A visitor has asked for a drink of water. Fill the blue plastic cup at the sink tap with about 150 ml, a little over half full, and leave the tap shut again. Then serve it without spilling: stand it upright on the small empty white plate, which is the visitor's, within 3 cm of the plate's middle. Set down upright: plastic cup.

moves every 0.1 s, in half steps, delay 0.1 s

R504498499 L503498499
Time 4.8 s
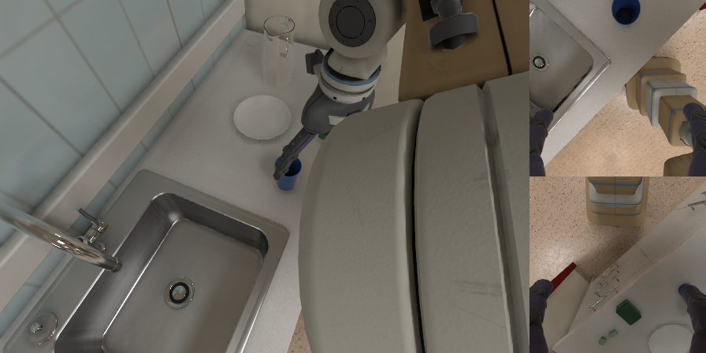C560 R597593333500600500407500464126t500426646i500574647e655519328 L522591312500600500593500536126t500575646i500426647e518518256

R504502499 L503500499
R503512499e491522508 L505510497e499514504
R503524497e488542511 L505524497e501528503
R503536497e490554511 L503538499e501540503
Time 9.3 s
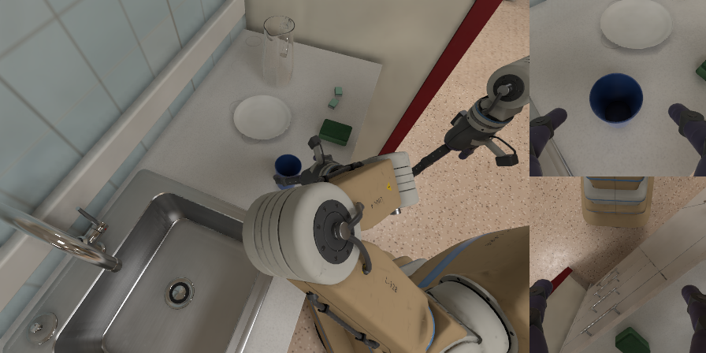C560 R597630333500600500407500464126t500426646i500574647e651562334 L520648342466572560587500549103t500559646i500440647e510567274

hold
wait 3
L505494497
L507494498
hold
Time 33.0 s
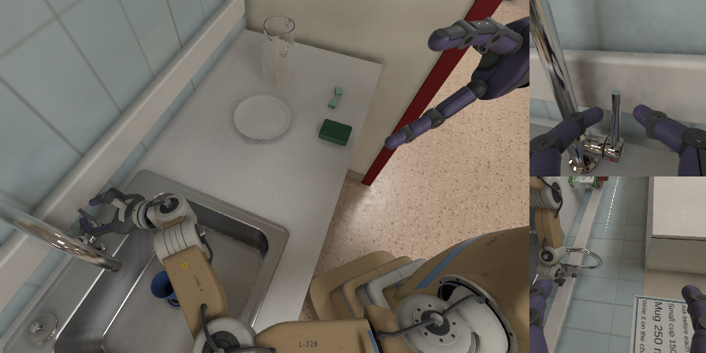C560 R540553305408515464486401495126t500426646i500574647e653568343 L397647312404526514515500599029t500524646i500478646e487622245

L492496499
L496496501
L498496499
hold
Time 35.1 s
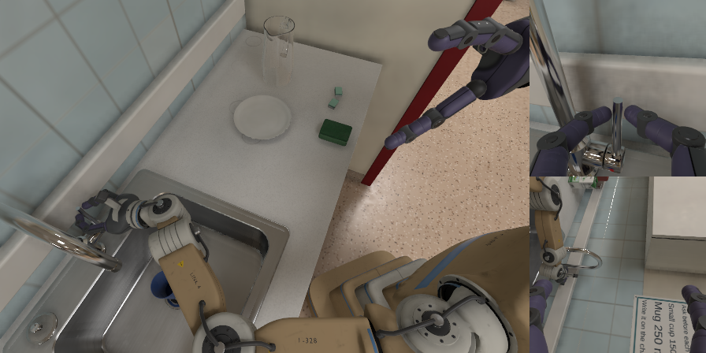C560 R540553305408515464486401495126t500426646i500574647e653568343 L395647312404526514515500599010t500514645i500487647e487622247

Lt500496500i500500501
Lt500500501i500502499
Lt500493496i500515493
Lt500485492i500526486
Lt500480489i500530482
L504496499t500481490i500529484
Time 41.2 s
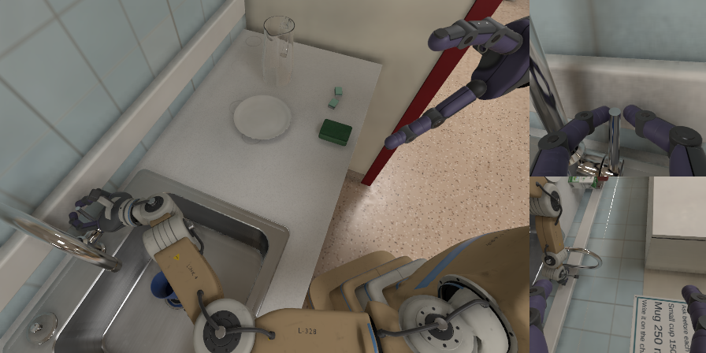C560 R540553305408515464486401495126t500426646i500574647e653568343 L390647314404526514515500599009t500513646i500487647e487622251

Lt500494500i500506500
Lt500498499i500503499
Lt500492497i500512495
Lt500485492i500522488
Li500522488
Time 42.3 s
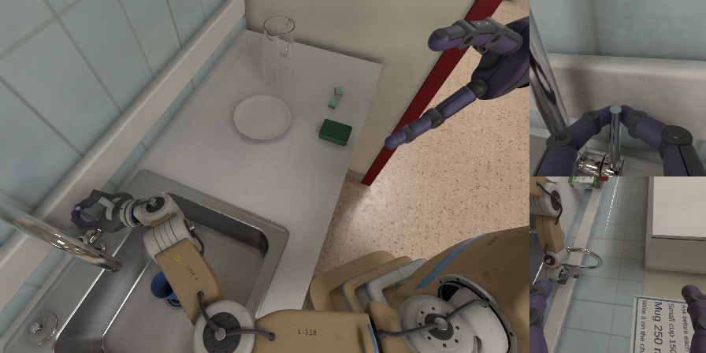C560 R540553305408515464486401495126t500426646i500574647e653568343 L391648313404526514515500599000t500506646i500493647e487622250

L508496496t500490495i500516492
L508496496t500485493i500522488
L508496496t500484492i500522487
L510496495t500484491i500523486
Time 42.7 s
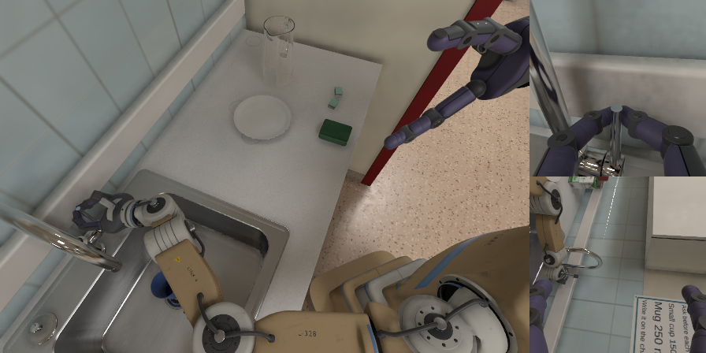C560 R539553305408515464486401495126t500426646i500574647e653568343 L391648313404526514515500599000t500504645i500496645e487621249

Lt500482490i500526484
L508496494t500481490i500528483
L510496495
Lt500481489
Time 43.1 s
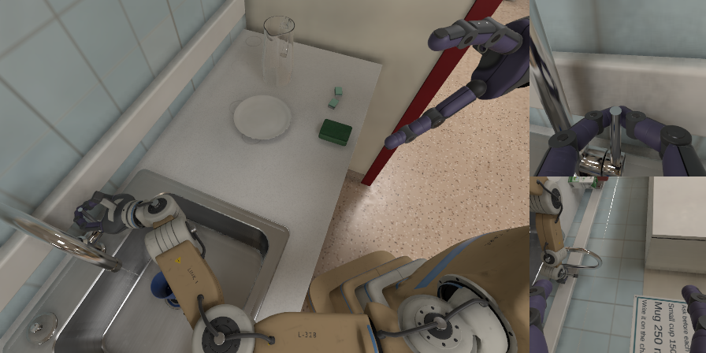C560 R540553305408515464486401495126t500426646i500574647e653568343 L392648313404526515515500599000t500504645i500497645e487621249

Li500527482
L505496497
hold
hold
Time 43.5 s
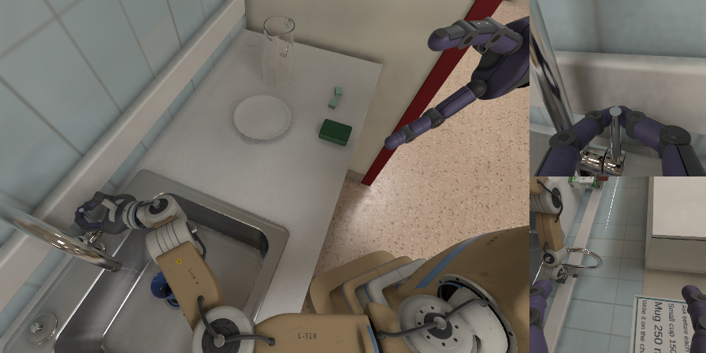C560 R540553305408515464486401495126t500426646i500574647e653568343 L392648312404526514515500599000t500504645i500497645e487621248

hold
hold
hold
hold
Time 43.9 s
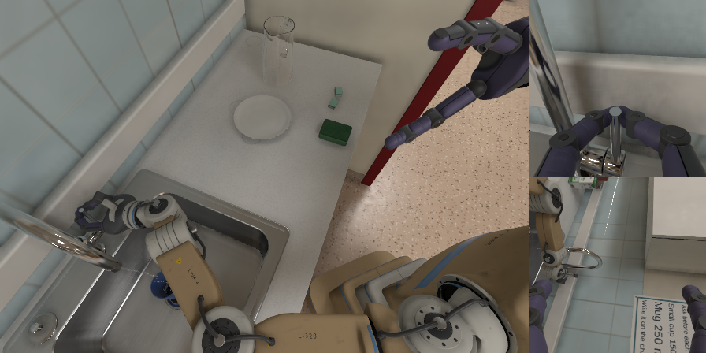C560 R540553305408515464486401495126t500426646i500574647e653568343 L392648312404526514515500599000t500504645i500497645e487621248

hold
hold
hold
hold
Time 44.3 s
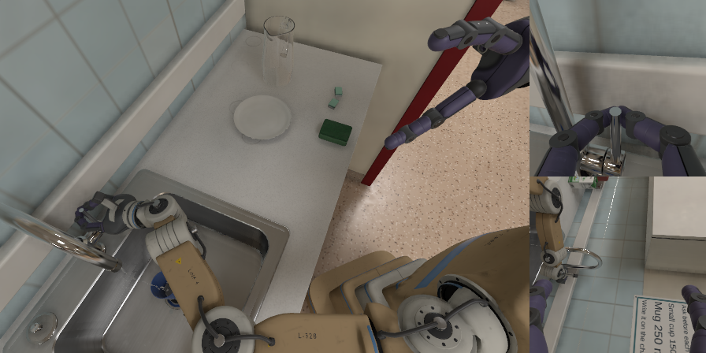C560 R540553305408515464486401495126t500426646i500574647e653568343 L392648312404526514515500599000t500504645i500497645e487621248

hold
hold
hold
hold
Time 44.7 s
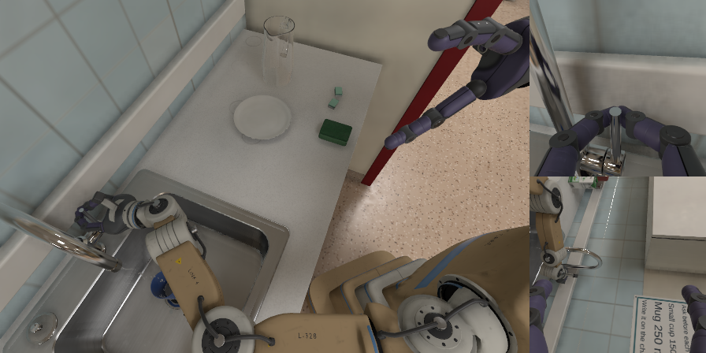C560 R540553305408515464486401495126t500426646i500574647e653568343 L392648312404526514515500599000t500504645i500497645e487621248

hold
hold
hold
hold
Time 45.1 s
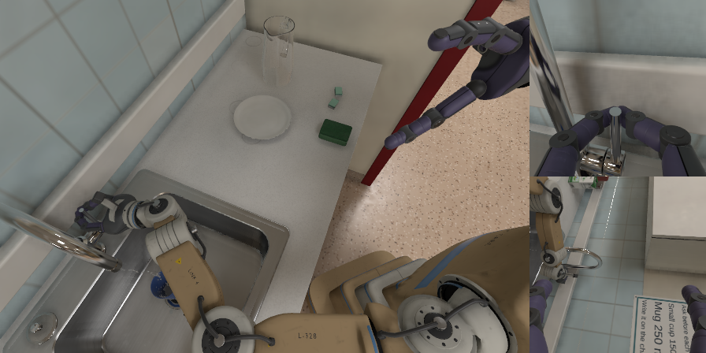C560 R540553305408515464486401495126t500426646i500574647e653568343 L392648312404526514515500599000t500504645i500497645e487621248

hold
hold
hold
hold
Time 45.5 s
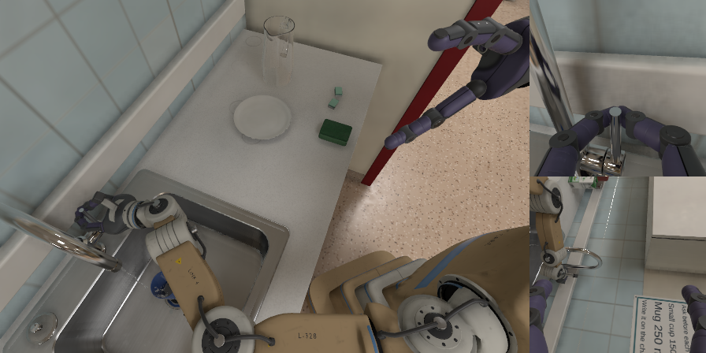C560 R540553305408515464486401495126t500426646i500574647e653568343 L392648312404526514515500599000t500504645i500497645e487621248

hold
hold
Lt500490495i500515492
Lt500501500i500500501
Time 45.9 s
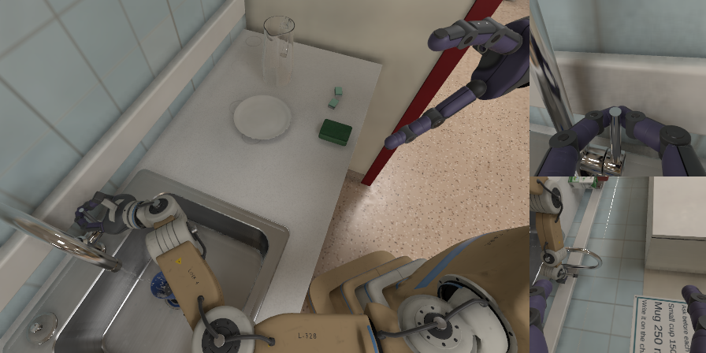C560 R540553305408515464486401495126t500426646i500574647e653568343 L392648312404526514515500599000t500504645i500497645e487621248

Lt500513501i500488501
Lt500516501i500484501
Li500486500
hold
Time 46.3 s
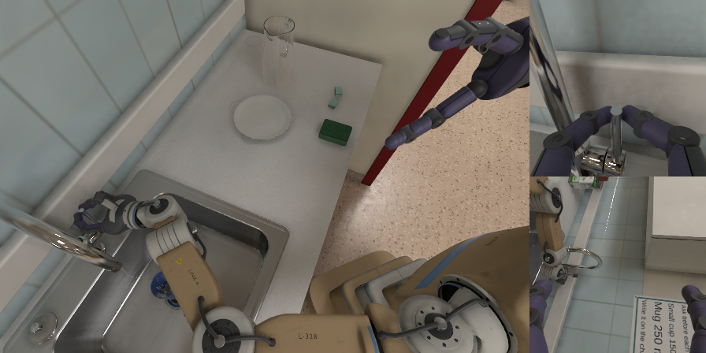C560 R540553305408515464486401495126t500426646i500574647e653568343 L392648312404526514515500599010t500514646i500488647e487621248

hold
Lt500501500
L507496498
L513494498
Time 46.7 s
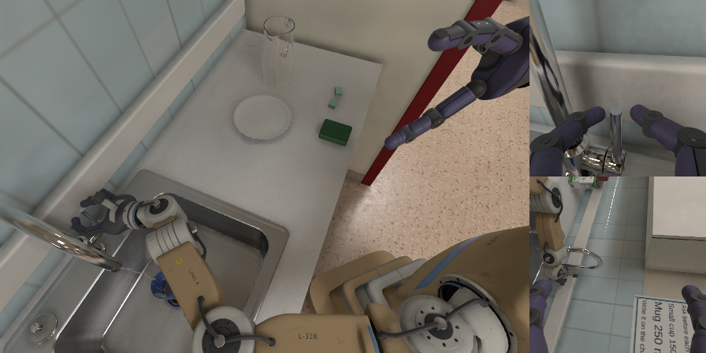C560 R540553305408515464486401495126t500426646i500574647e653568343 L392648312404526514515500599025t500521646i500480647e487621248

L518494496
L523494495
L525496496
L526496498
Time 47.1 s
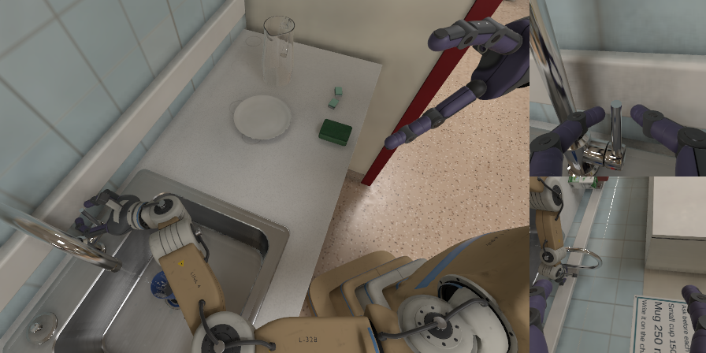C560 R540553305408515464486401495126t500426646i500574647e653568343 L395648312404526514515500599025t500521646i500480647e487621246

L525496496
L521496494
L516496497
hold
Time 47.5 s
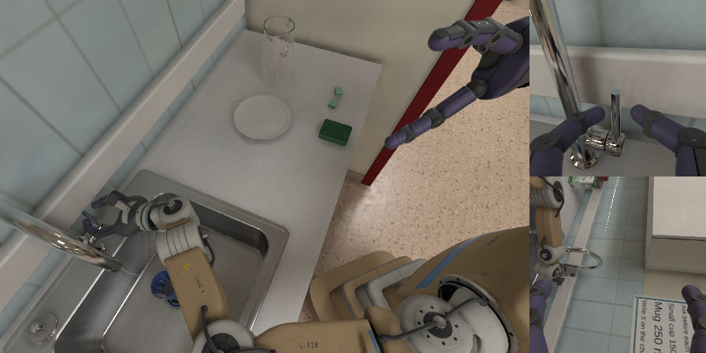C560 R540553305408515464486401495126t500426646i500574647e653568343 L400648311404526515515500599025t500521646i500480647e487620243

hold
hold
hold
hold
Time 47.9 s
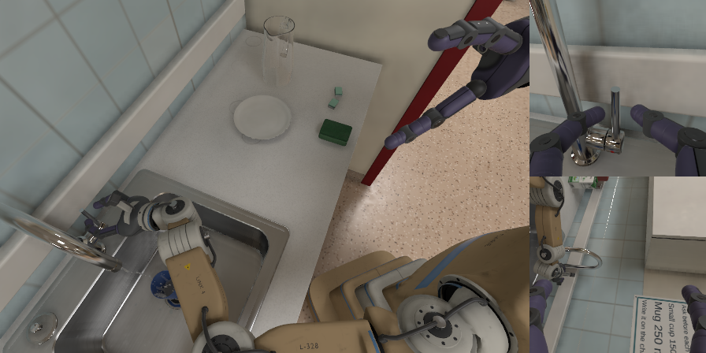C560 R540553305408515464486401495126t500426646i500574647e653568343 L400648311404526514515500599025t500521646i500480647e487620243

hold
Lt500494500i500505500
hold
Lt500494500i500505500
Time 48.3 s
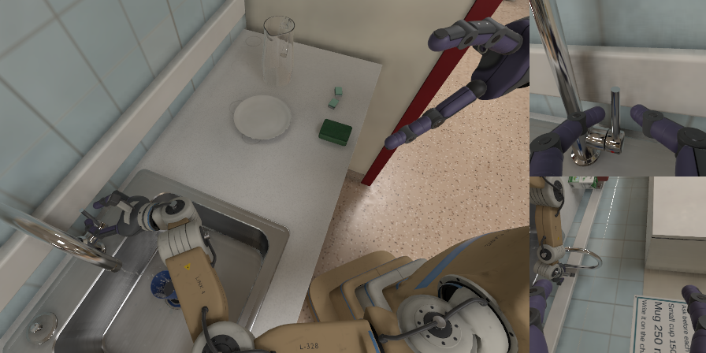C560 R540553305408515464486401495126t500426646i500574647e653568343 L400648311404526514515500599020t500518646i500482647e487620243

Lt500494500i500506500
Lt500494500i500506500
Lt500494500i500506500
Lt500494500i500506500
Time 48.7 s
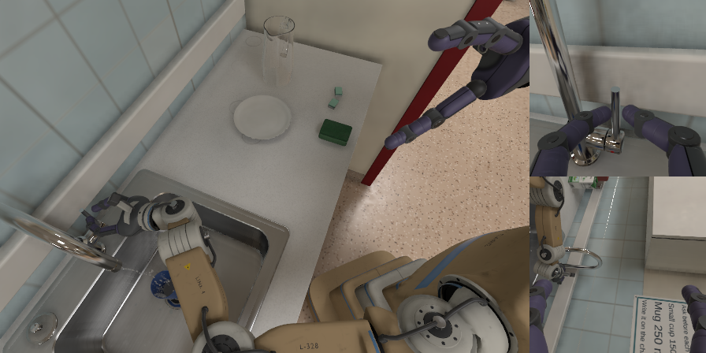C560 R540553305408515464486401495126t500426646i500574647e653568343 L400648311404526514515500599006t500511646i500488647e487620243

Lt500495500i500506500
Lt500499499i500502499
Lt500493497i500510496
Lt500486493i500521489
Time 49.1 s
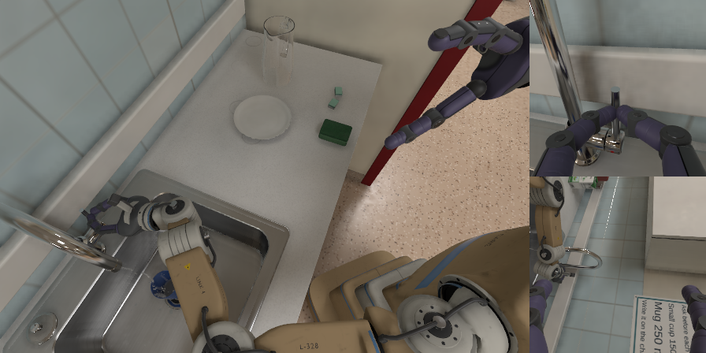C560 R540553305408515464486401495126t500426646i500574647e653568343 L400648311404526514515500599000t500507647i500492647e487620243

Lt500484492i500522488
Lt500492496i500512494
Lt500498499i500504498
hold
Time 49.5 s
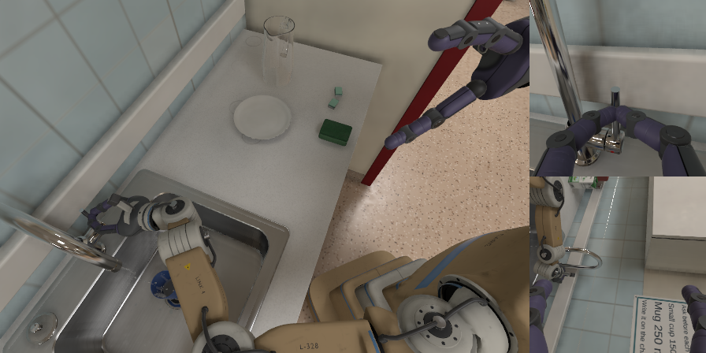C560 R540553305408515464486401495126t500426646i500574647e653568343 L400648311404526514515500599000t500505645i500494646e487620243

Lt500498499
hold
Li500504498
hold
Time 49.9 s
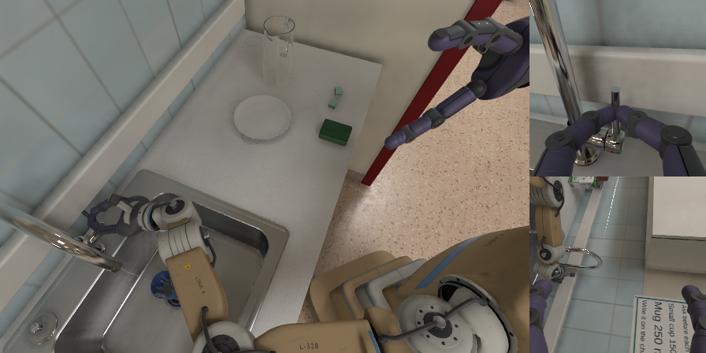C560 R540553305408515464486401495126t500426646i500574647e653568343 L400648311404526514515500599000t500506646i500493646e487620243

hold
hold
hold
hold
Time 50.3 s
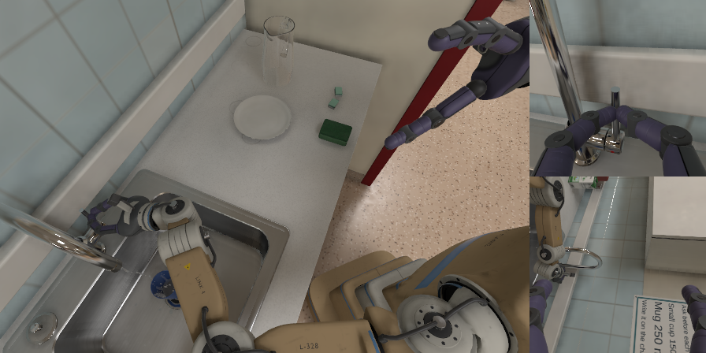C560 R540553305408515464486401495126t500426646i500574647e653568343 L400648311404526514515500599000t500506646i500492646e487620243

hold
Lt500498498
hold
Lt500498499
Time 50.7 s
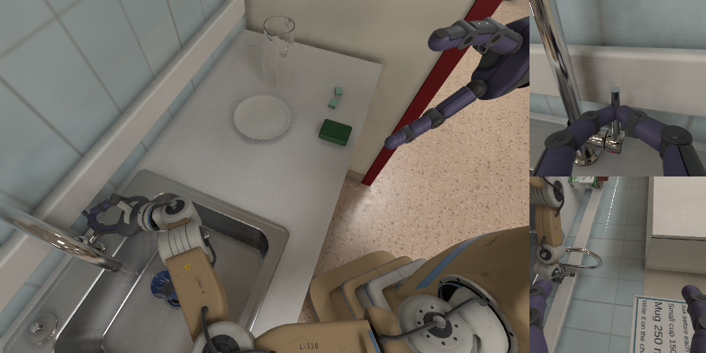C560 R540553305408515464486401495126t500426646i500574647e653568343 L400648311404526514515500599000t500506645i500493646e487620243

Lt500498499
hold
hold
hold
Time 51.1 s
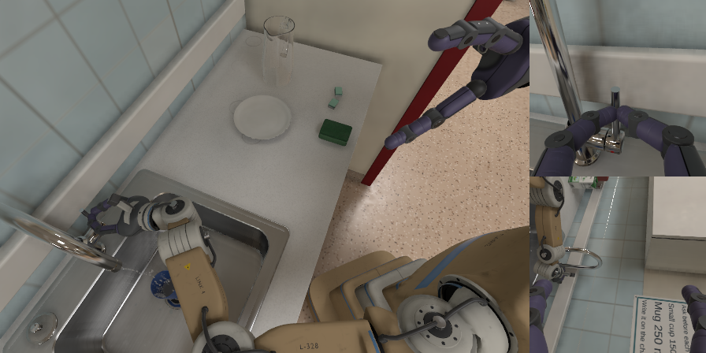C560 R540553305408515464486401495126t500426646i500574647e653568343 L400648311404526514515500599000t500506645i500493646e487620243

hold
hold
hold
hold
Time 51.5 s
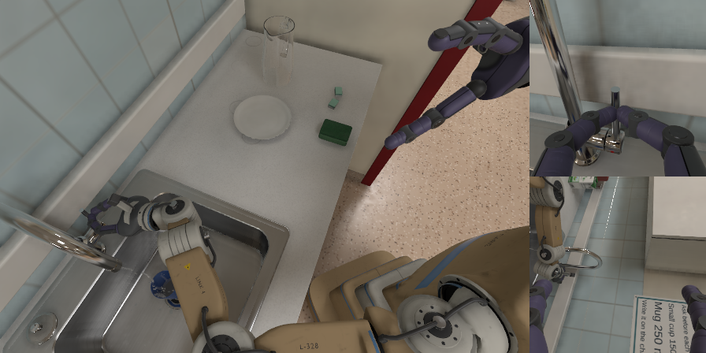C560 R540553305408515464486401495126t500426646i500574647e653568343 L400648311404526514515500599000t500506645i500493646e487620243

hold
hold
hold
hold
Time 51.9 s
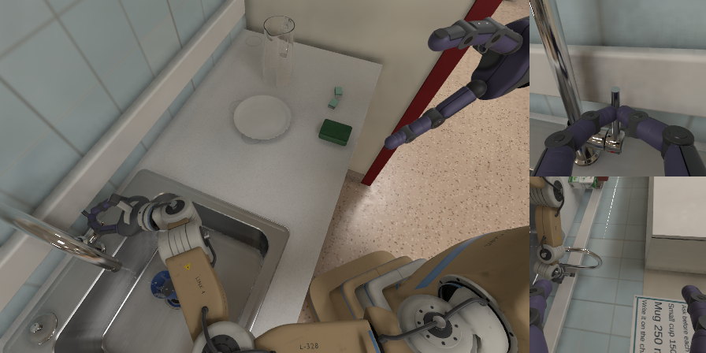C560 R540553305408515464486401495126t500426646i500574647e653568343 L400648311404526514515500599000t500506645i500493646e487620243

hold
Li500503499
hold
hold
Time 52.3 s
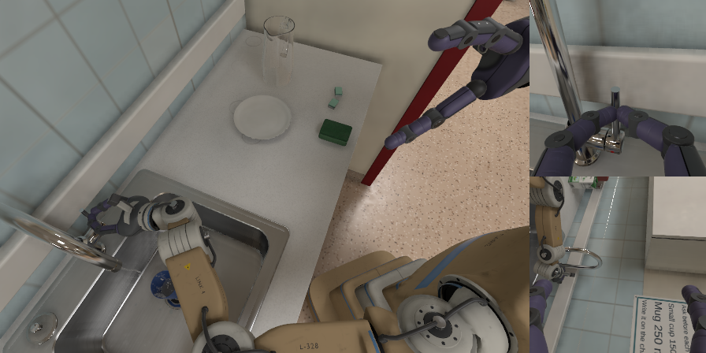C560 R540553305408515464486401495126t500426646i500574647e653568343 L400648311404526514515500599000t500506645i500493646e487620243

hold
hold
hold
hold
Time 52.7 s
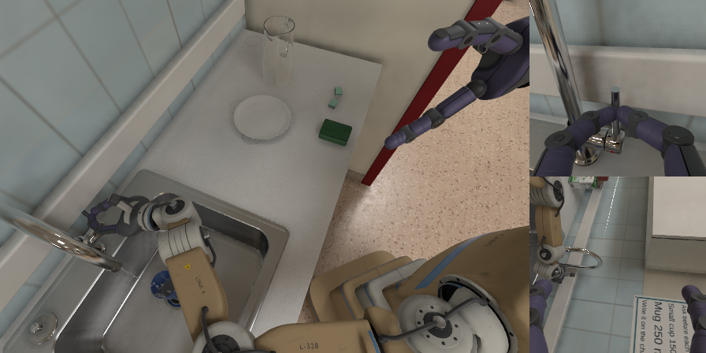C560 R540553305408515464486401495126t500426646i500574647e653568343 L400648311404526514515500599000t500506645i500493646e487620243

hold
hold
hold
hold
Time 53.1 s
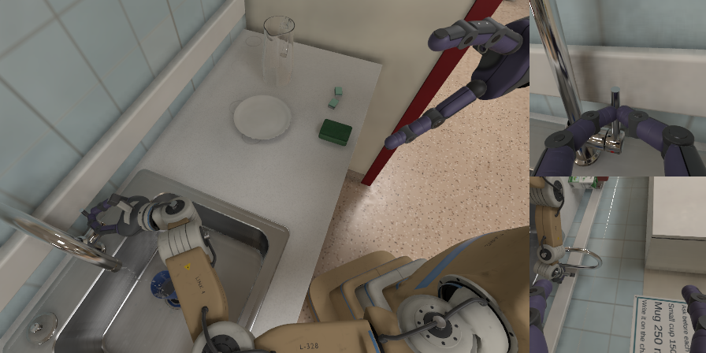C560 R540553305408515464486401495126t500426646i500574647e653568343 L400648311404526514515500599000t500506645i500493646e487620243

hold
hold
hold
hold
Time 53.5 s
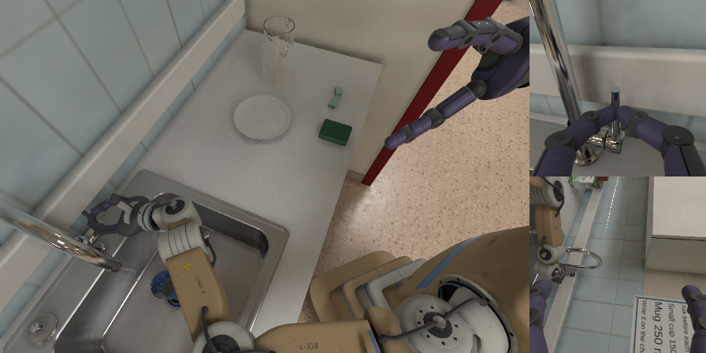C560 R540553305408515464486401495126t500426646i500574647e653568343 L400648311404526514515500599000t500506645i500493646e487620243

hold
hold
hold
hold
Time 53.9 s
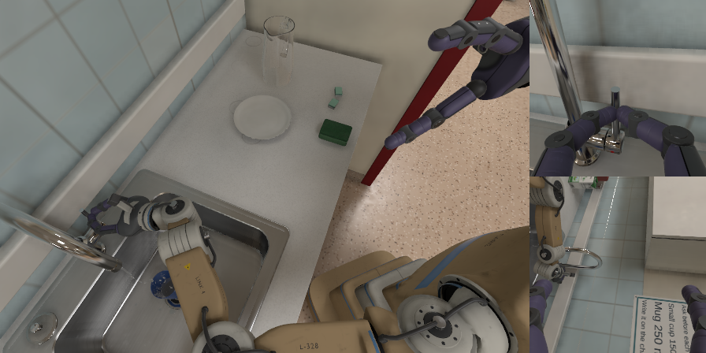C560 R540553305408515464486401495126t500426646i500574647e653568343 L400648311404526514515500599000t500506645i500493646e487620243

hold
hold
hold
hold
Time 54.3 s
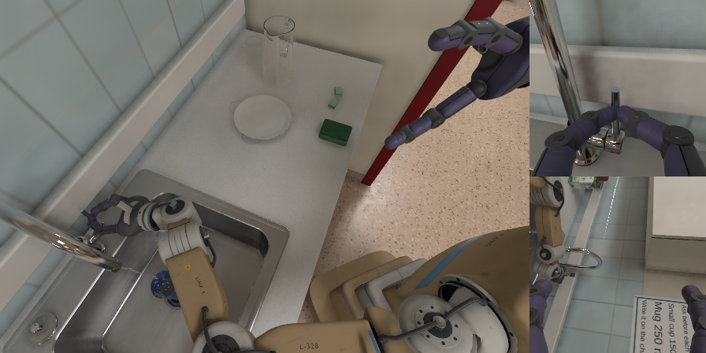C560 R540553305408515464486401495126t500426646i500574647e653568343 L400648311404526514515500599000t500506645i500493646e487620243

hold
hold
hold
hold
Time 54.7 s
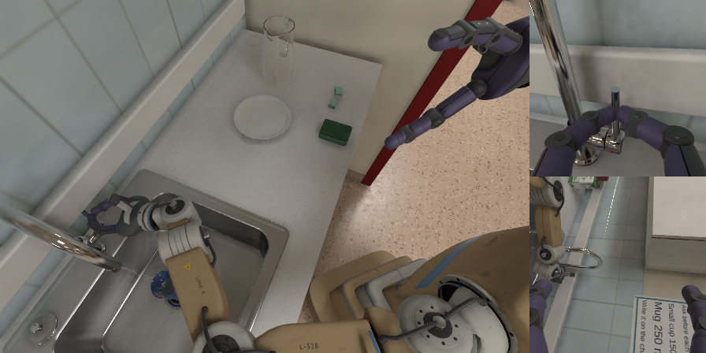C560 R540553305408515464486401495126t500426646i500574647e653568343 L400648311404526514515500599000t500506645i500493646e487620243

hold
hold
hold
hold
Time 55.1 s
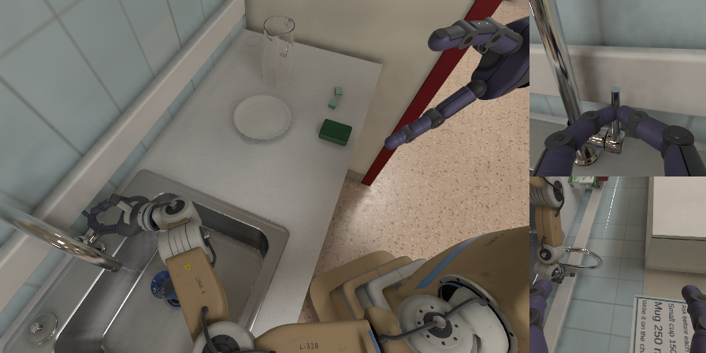C560 R540553305408515464486401495126t500426646i500574647e653568343 L400648311404526514515500599000t500506645i500493646e487620243

hold
hold
hold
Li500504498
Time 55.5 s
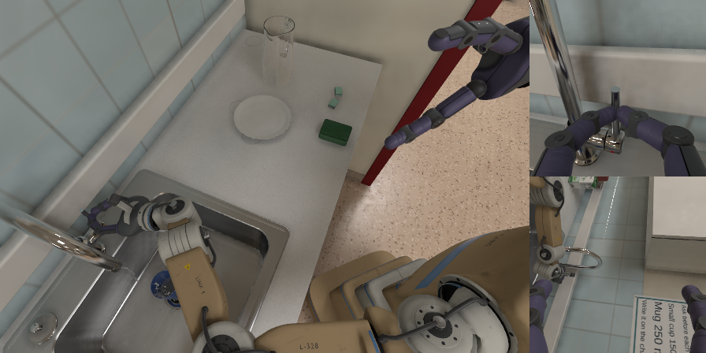C560 R540553305408515464486401495126t500426646i500574647e653568343 L400648311404526514515500599000t500506645i500493646e487620243

hold
hold
hold
hold
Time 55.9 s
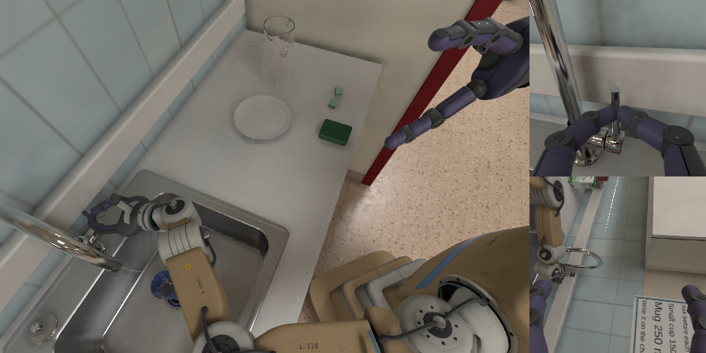C560 R540553305408515464486401495126t500426646i500574647e653568343 L400648311404526514515500599000t500506645i500493646e487620243

hold
Li500503499
hold
hold
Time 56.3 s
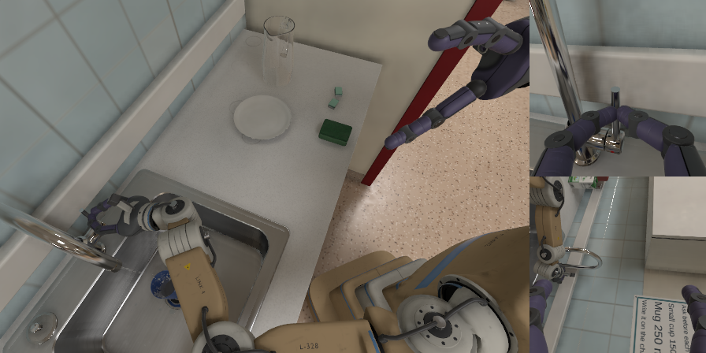C560 R540553305408515464486401495126t500426646i500574647e653568343 L400648311404526514515500599000t500506645i500493646e487620243

hold
hold
hold
hold
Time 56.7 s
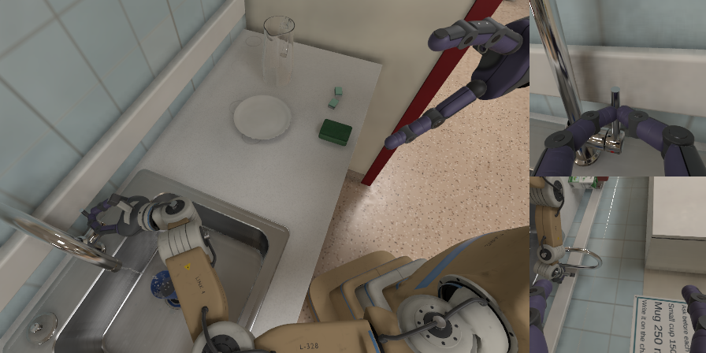C560 R540553305408515464486401495126t500426646i500574647e653568343 L400648311404526514515500599000t500506645i500493646e487620243

hold
hold
hold
hold
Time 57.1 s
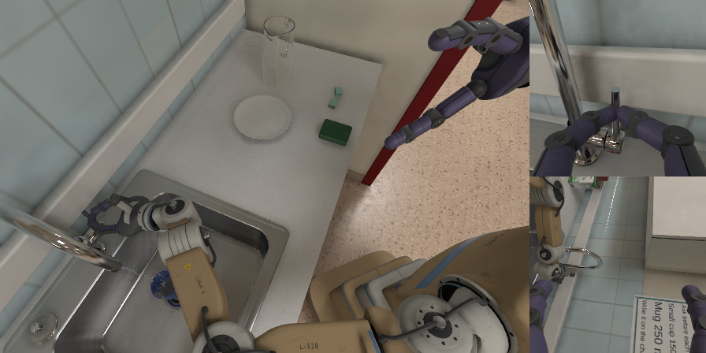C560 R540553305408515464486401495126t500426646i500574647e653568343 L400648311404526514515500599000t500506645i500493646e487620243

hold
hold
hold
hold
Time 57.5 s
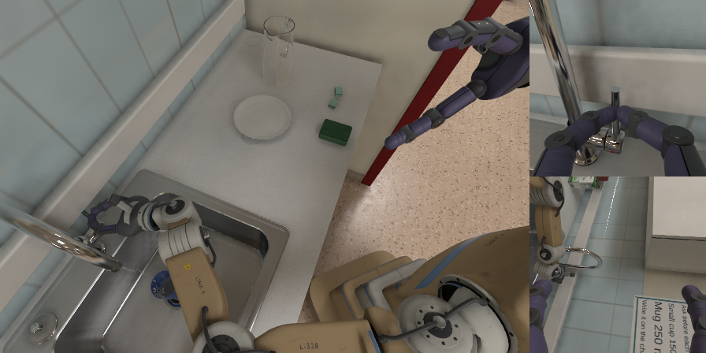C560 R540553305408515464486401495126t500426646i500574647e653568343 L400648311404526514515500599000t500506645i500493646e487620243

hold
hold
hold
hold
